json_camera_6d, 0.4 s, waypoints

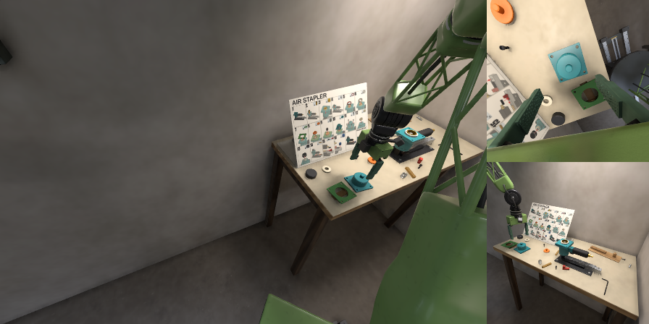R 461 17 822, 1 71 71, 20 69 -69, 98. Base. Head 23 45. Camera 692, 0 -71 -71
{"arm": {"position": [0.461, 0.017, 0.822], "rotation": [0.979, -0.149, 0.136, 0.201, 0.691, -0.694], "gripper": 0.098}, "base": [0.000, 0.000, 0.000], "head": [0.407, 0.784]}

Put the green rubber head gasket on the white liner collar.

{"arm": {"position": [0.392, 0.093, 0.812], "rotation": [0.891, -0.331, 0.310, 0.454, 0.625, -0.635], "gripper": 0.098}, "base": [0.000, 0.000, 0.000], "head": [0.407, 0.784]}
